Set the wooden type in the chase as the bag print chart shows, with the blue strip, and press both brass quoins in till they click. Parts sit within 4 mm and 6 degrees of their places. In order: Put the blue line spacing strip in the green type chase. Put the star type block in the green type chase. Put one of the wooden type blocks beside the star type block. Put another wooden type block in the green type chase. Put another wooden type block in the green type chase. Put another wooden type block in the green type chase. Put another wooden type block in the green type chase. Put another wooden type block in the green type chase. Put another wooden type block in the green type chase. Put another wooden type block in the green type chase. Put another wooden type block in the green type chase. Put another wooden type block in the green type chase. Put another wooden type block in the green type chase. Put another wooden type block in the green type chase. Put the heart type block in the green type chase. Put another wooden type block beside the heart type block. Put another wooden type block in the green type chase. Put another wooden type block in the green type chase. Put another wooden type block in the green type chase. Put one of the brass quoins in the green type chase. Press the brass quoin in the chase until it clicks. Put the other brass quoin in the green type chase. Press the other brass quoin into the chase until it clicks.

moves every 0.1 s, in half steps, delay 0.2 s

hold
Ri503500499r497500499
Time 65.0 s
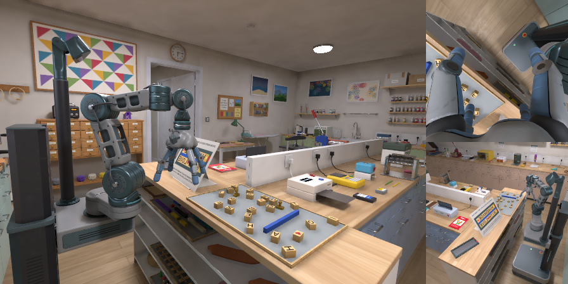C507 R475552439500600500440500580161t500407658i593500658m500593658r407500658e404496440

Ri511500495r489500495
Ri518500490r482500490
Ri521500487r479500487
hold
Ri513500491r487500491
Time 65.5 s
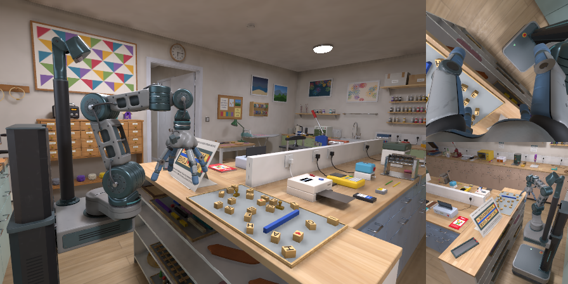C507 R474552439500600500440500580161t500407658i605500652m500593658r395500652e404496440

Ri508500494r492500494
Ri507500494r493500494
hold
R500494500
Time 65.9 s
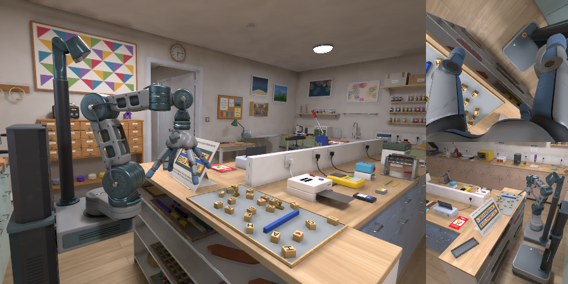C507 R474552439500600500440500580161t500407658i621500641m500593658r379500641e404496440

R500480500e500482498
R500464500e500464500
R500452500e500454500
R500452500e500454500
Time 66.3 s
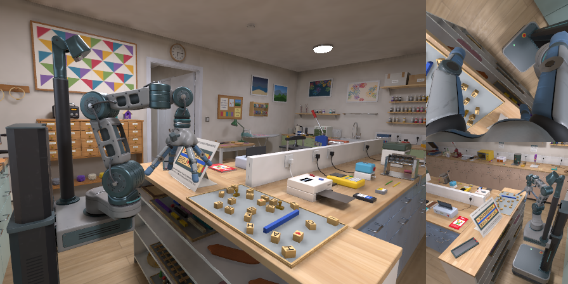C507 R475549439500600500440500580161t500407658i623500639m500593658r377500639e404494439

R500460500e501456504
R500476500e501472504
hold
hold
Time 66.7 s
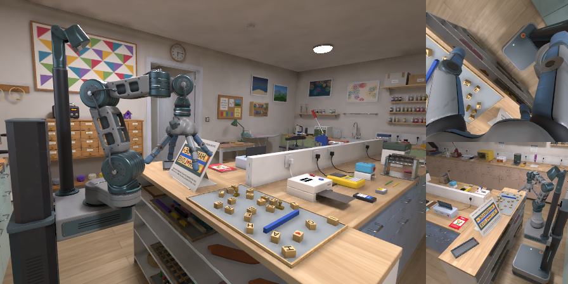C507 R475540439500600500440500580161t500407658i624500639m500593658r376500639e404485440

hold
hold
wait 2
Re495498485
hold
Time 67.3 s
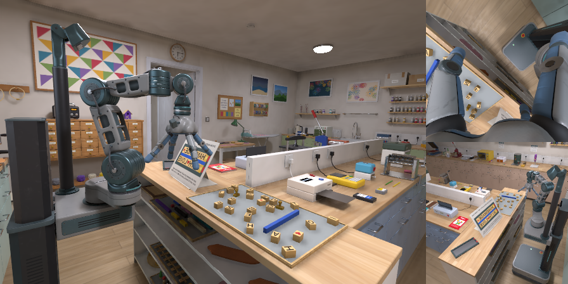C507 R475540439500600500440500580161t500407658i624500639m500593658r376500639e404483440

Re497498476
R501498506500502500500t500512500m500488500
R497496515500506502500e507506517
R495494525503510505500t500511500m500489500e511508535
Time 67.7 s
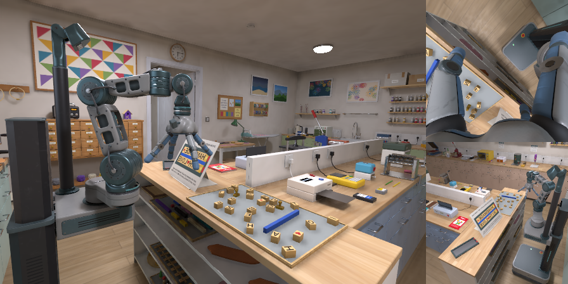C507 R475540439500600500440500580161t500407658i624500639m500593658r376500639e403483436

R494486552506520509500t500510499m500490499e522506537
R490478584509532513500t500511500m500490500e534500536
R498476615509544515500t500511500m500489500e547492540
R505468636513554516500t500512500m500489500e559488551
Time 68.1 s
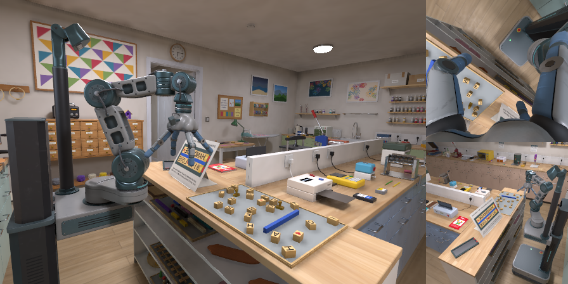C507 R473537447496600504449495586136t500423658i624500639m500578658r376500639e405484441

R512460655518556517500t500511500m500489500
R518456662520556516500t500511500m500489500
R525456656521554514500t500512500m500489500
R529458647520550510500t500512500m500489500
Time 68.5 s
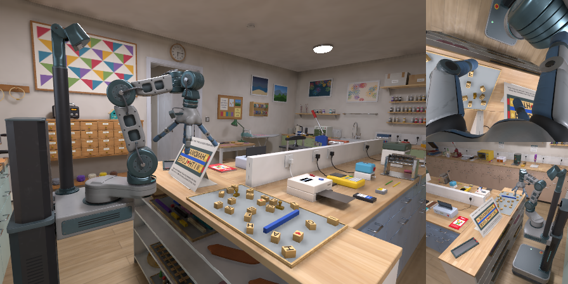C507 R475530476489598517487482597109t500438658i624500639m500565658r376500639e416482452

R531462626520540508500t500512500m500489500
R528466600520532506500t500512500m500488500
R522474569515522503500t500513500m500488500e528500549
R514484542510512500500t500513500m500487500e512502538
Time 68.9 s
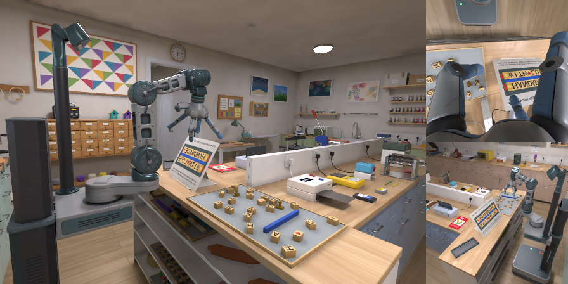C507 R480521505490594533521469593082t500452658i624500639m500553658r376500639e430480468

R508492521506506499500t500513500m500487500e505502524
Rt500513500m500487500
R502498500t500511500m500487500
Rt500506499m500486499
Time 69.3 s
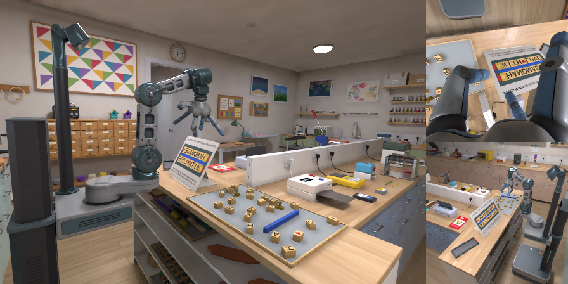C507 R483518514493592539529464589051t500468658i624500639m500538658r376500639e433480476

Rt500504498m500494498
Rt500512495i498500502m500485493r502500502
Rt500501500i500500499m500497499r500500499
Rt500505498i498500501m500488496r502500501
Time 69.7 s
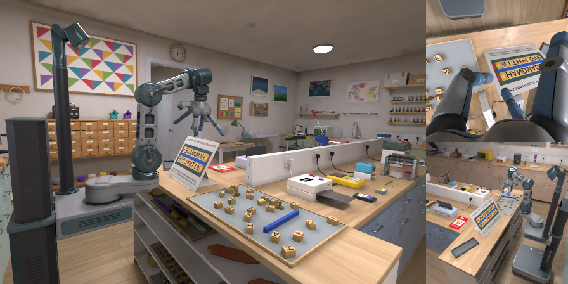C507 R483518514493591540529464588029t500477656i624500639m500525657r376500639e433480477

Rt500508495i496500504m500483492r504500504
Rt500496502i501500499m500503503r499500499 B500500501
Rt500498502i501500499m500504502r499500499 B500500505
Rt500491505i503500497m500513507r497500497 B501500511
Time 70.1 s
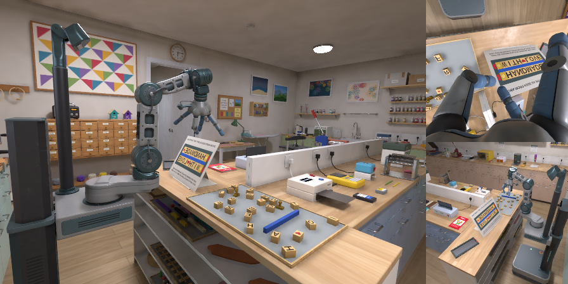C507 R483518514493591540529464588005t500486652i621500641m500510651r379500641e433480477

B502500518
B503500524
B503500530
R498500500 B503500535
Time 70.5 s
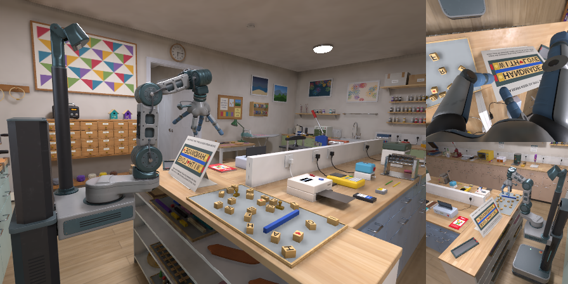C507 R482518518491591539526464590024t500478657i624500638m500521657r376500638e433480478

B504500541
B505500546
R500500502 B505500551
B505500555
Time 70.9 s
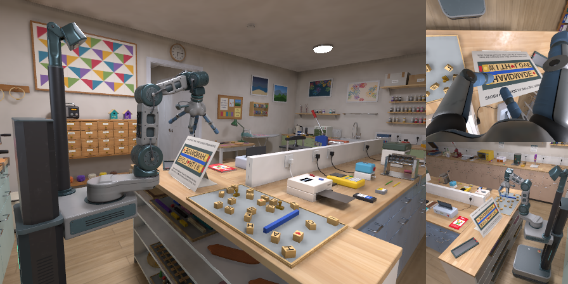C507 R475518530487591538515464592026t500478658i624500638m500522658r376500638e431480485

B506500560
B507500564
B507500568
R498500500 B507501571
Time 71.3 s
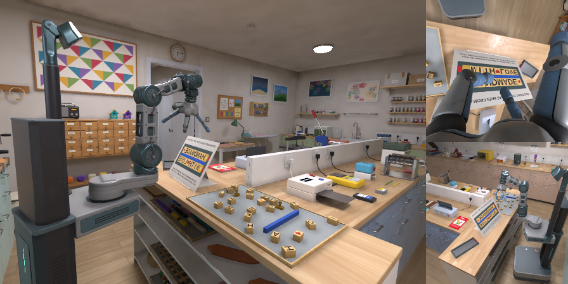C507 R462518548480591535499464593026t500478658i624500638m500522658r376500638e427480495

B507501575
B508501577
B508501579
B508501581
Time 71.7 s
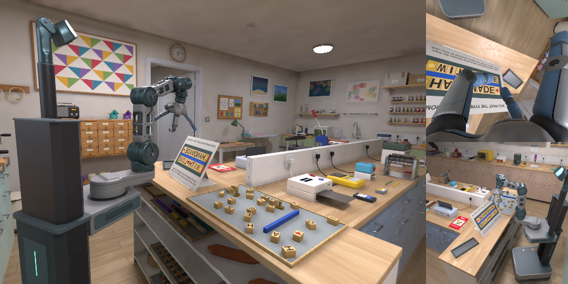C507 R441518566473591530478464591026t500478658i624500638m500522658r376500638e419480506

B508501583
B508501584
B508501584
B509501584
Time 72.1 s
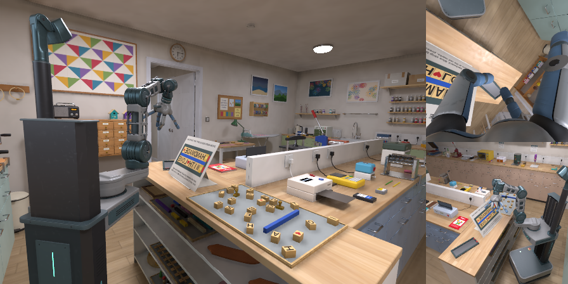C507 R414518580466592522457464582026t500478658i624500638m500522658r376500638e408480517

B509501583
B508501582
B508501581
B508501580
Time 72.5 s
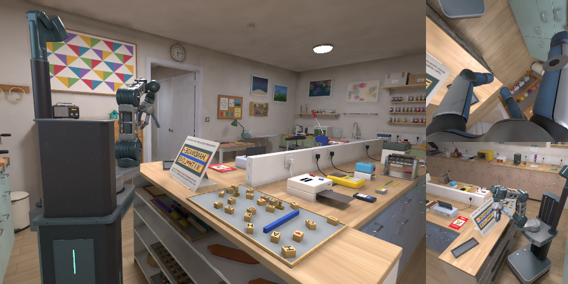C507 R383518588462592513437464569026t500478658i624500638m500522658r376500638e393480525

B507501578
B507501575
B507501571
B507501568
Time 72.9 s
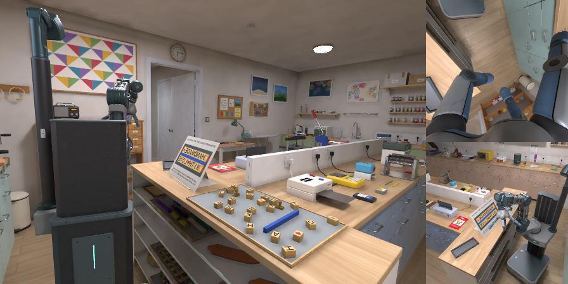C507 R353518587460592503422464551026t500478658i624500638m500522658r376500638e378480529

B506501564
B506501560
B506501556
R500500502 B505501552
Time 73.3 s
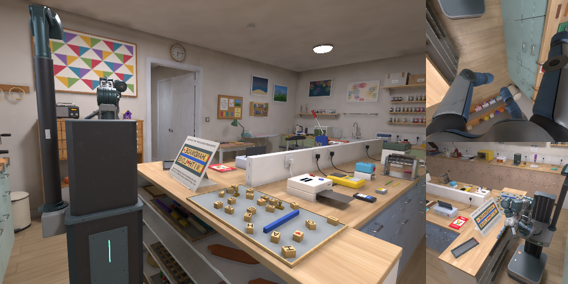C507 R328518581460592495413464534026t500478658i624500638m500522658r376500638e365480529

B504501546
B504501541
B503501536
B503501530
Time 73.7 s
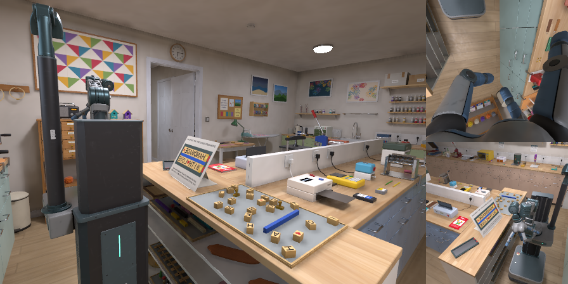C507 R311518573461592489409464520026t500478658i624500638m500522658r376500638e354480528

B502501525
R502500502 B502501519
B501501513
B500501506
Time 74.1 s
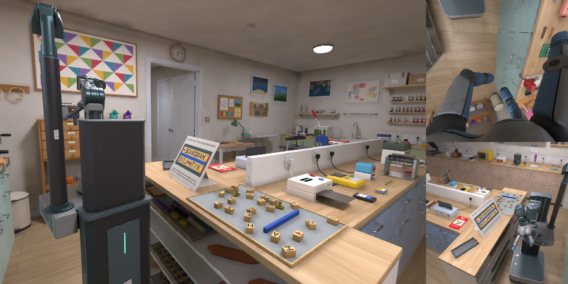C507 R302518568462592486408464512026t500478658i624500638m500522658r376500638e348480526

B497501501
B489501496
B478501491
B467501489
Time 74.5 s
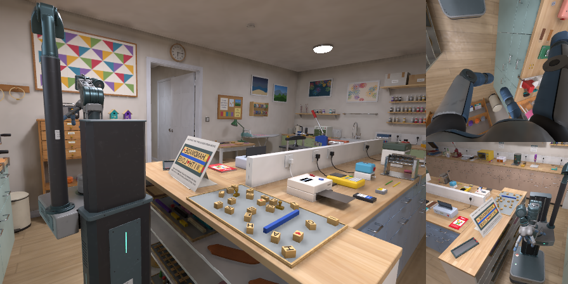C507 R301519567463592485407464511026t500478658i624500638m500522658r376500638e348480525

B457501488
B449501485
B443501481
B438501478
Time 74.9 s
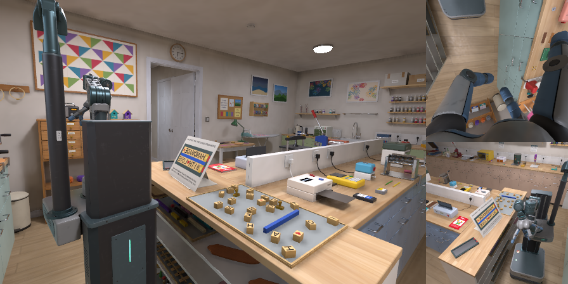C507 R319518560462592487408464516026t500478658i624500638m500522658r376500638e360480517

R502498500 B436501476
B437500476
B439500477
B444500477
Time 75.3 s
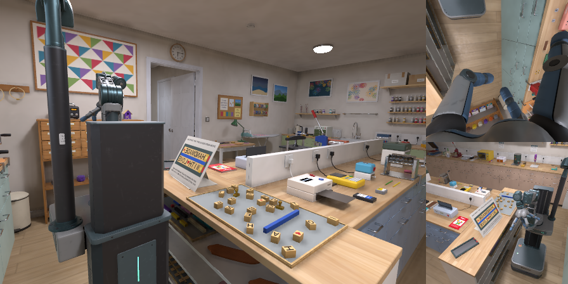C507 R346518545461591490410464524026t500478658i624500638m500522658r376500638e383480500

B451500478
R498502502 B459500482
R496502501 B469500486
B480499491
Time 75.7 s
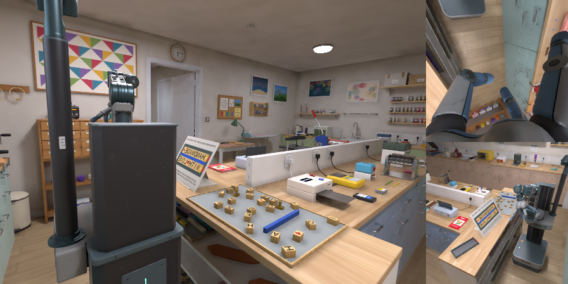C507 R368518531460591493412464530026t500478658i624500638m500522658r376500638e403480483

R496502503 B491499496
hold
hold
hold
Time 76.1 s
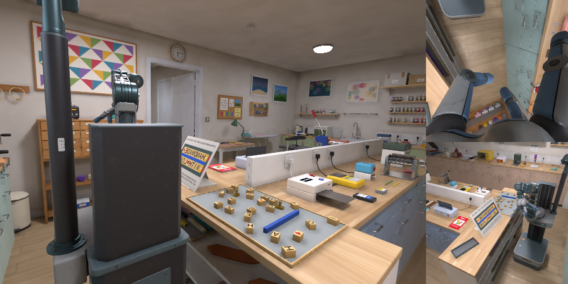C507 R374518526460591494412464531026t500478658i624500638m500522658r376500638e410480475

hold
hold
hold
hold
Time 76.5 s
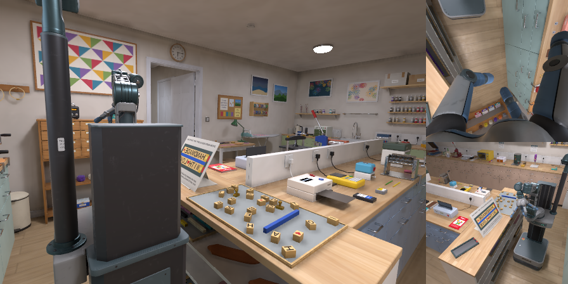C507 R374518527460591494412464532026t500478658i624500638m500522658r376500638e410480476

hold
B500500500
Re509500504
hold
Rt500503500m500497500e516500507
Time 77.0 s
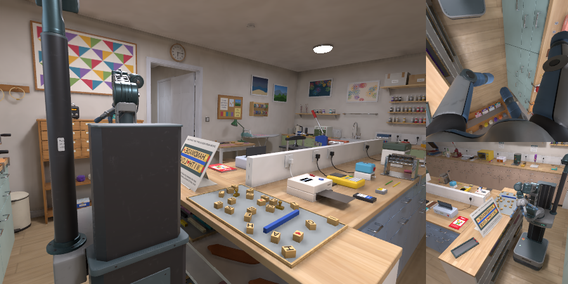C507 R374518527460591494412464532026t500478658i624500638m500522658r376500638e410480476

R509502496t500503499i499500501m500494498r501500501
R527504491500502500500t500502500i501500500m500497500r499500500
R553508479500506498500t500504498i499500501m500493497r501500501
R580514470499508496500t500500501i501500500m500501501r499500500
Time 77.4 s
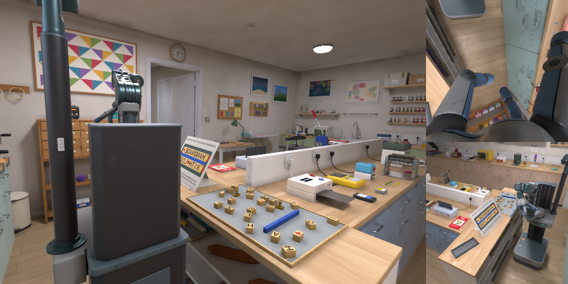C507 R375519527460592494412464532022t500480657i624500638m500520657r376500638e413480477

R602518461499508496500
R616520457501510494500t500499501
R621522453500510492500
R623522453498510492500e562516431
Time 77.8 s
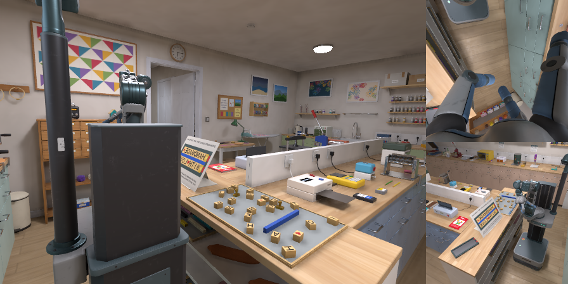C507 R390521521461592496414465536018t500481658i624500638m500518657r376500638e422481468

R628524454498510492500
R629524454498510490500
R629524452498510488500
R629524450498510488500
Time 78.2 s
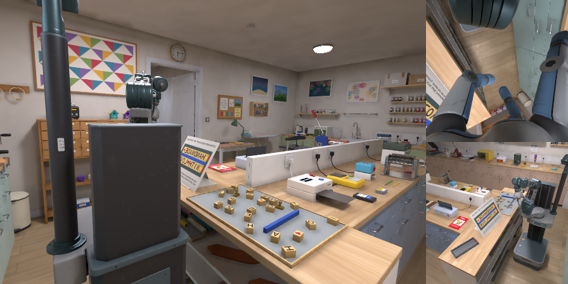C507 R416526511465594500415468542020t500481658i624500638m500519658r376500638e434484453

R633524451500512488500
R600518462500508490500
R547510482499504494500
R510504498
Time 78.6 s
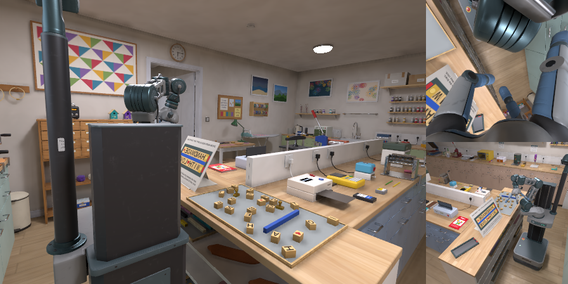C507 R444530501471596502417474549020t500481658i624500638m500519658r376500638e438486442

hold
hold
hold
Re519498494
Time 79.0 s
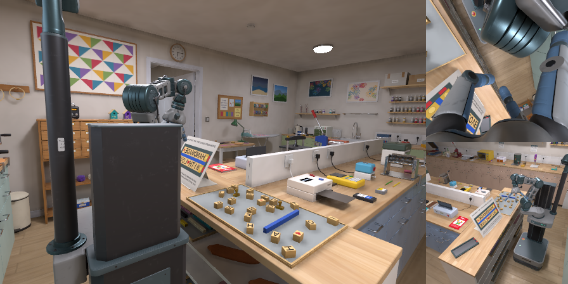C507 R450532498474596502417476551020t500481658i624500638m500519658r376500638e439487440

Re535496493
Re539496492
Re536496495
Re534494497
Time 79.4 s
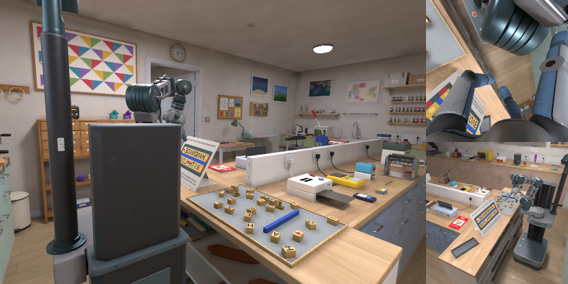C507 R450532498474597502417477551020t500481658i624500638m500519658r376500638e442486439

Re533494500
R506502499500500498500e531494500
R529506494498500492500e525496491
R563510488499502484500e520496478
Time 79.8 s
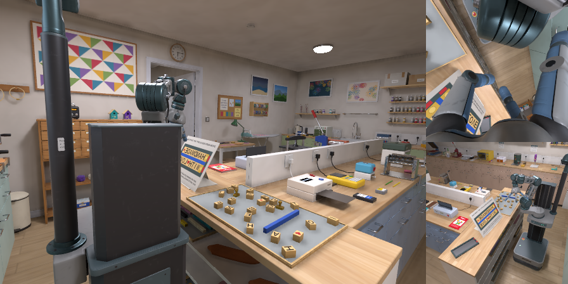C507 R450532498474597502417477551020t500481658i624500638m500519658r376500638e450485439

R613516475499506476500e523494461
R654520463498508470500
R666520455497508472500
R656516455498510478500
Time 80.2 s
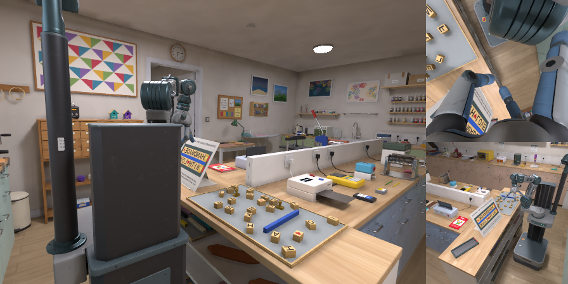C507 R463534496485599501416486552020t500481658i624500638m500519658r376500638e455484435

R622514459501510485500
R591510466503508493500e476500503
R573510469502506498500e468502514
R580514462502508498500e487498519
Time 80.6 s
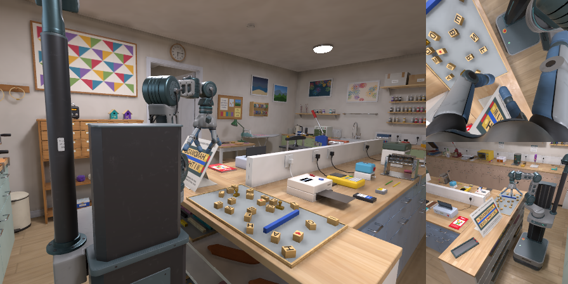C507 R495538486499600499419500558020t500481658i624500638m500519658r376500638e459481429

R598518448502510498500
R608516438502512500500
R610516435500512500500
R610518435500512498500
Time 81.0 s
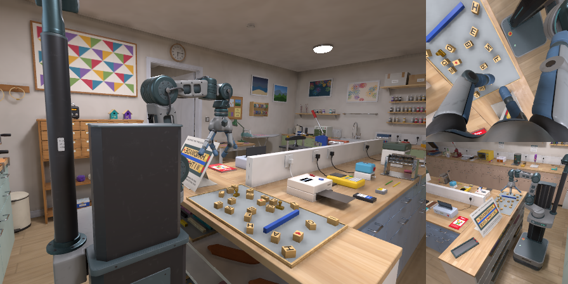C507 R513540478500600500422500562020t500481658i624500638m500519658r376500638e457481432

R610518437500512498500
R610518437502512498500
R610518437502512498500
R599516442500510498500
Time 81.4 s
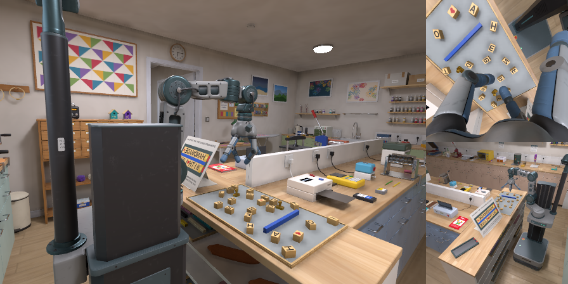C507 R536544465499600500427500569020t500481658i624500638m500519658r376500638e470481435

R584512451499508496500
R561508468499506496500
R538506478500504498500
R520504490500502498500
